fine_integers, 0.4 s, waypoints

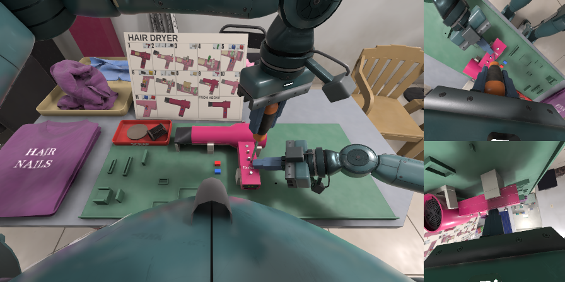R 354 -124 93, 24 86 -46, -96 27 0, 0. L 354 -102 250, 1 0 -100, -40 92 0, 29. Base. Head 0 52. Camera 104 0 508, 62 0 -78, 0 -100 0
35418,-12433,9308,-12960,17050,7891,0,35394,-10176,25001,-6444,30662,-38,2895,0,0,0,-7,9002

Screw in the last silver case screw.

35380,-12493,8980,-13014,17134,7876,0,33503,-9965,24446,-14335,27904,-87,0,1,0,0,-7,9002
